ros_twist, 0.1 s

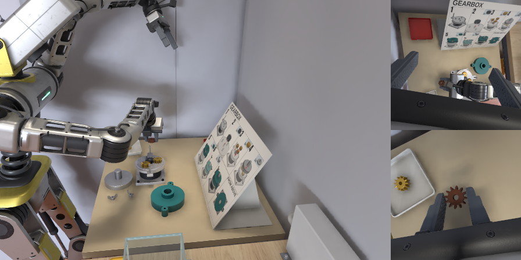R 430 183 94, 9 45 -89, 98 -18 0, 32. L 519 241 475, 45 -36 -81, -32 -92 23, 110. Base. Camera 455 -898 655, 13 89 -43, 99 -14 3

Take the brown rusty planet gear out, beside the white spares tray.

right_twist: {linear: {x: 0.027, y: 0.168, z: -0.128}, angular: {x: 0.16, y: -0.08, z: -1.04}}
right_gripper: {position: 0.000}
left_twist: {linear: {x: 0.000, y: 0.000, z: 0.000}, angular: {x: 0.00, y: 0.00, z: 0.00}}
left_gripper: {position: 0.110}
cmd_vel: {linear: {x: 0.000, y: 0.000}, angular: {z: 0.00}}
